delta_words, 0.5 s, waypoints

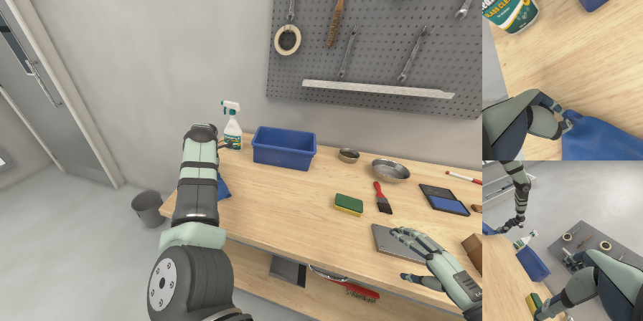R 358 419 203, -20 64 74, -18 -76 62, 81, tips 13 -10 103, 18 89 104, 3 90 105, -11 90 102. L -113 558 632, 7 77 -64, 8 -64 -76, 0, tips 13 -33 103, 14 -46 104, 5 -37 52, -8 -36 47. Camera 583, 0 60 80, 100 0 0

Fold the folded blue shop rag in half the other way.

R right 0 tipaway 0 L left 1 away 5 ccw 1t502491497i501509496m500500500r500501500
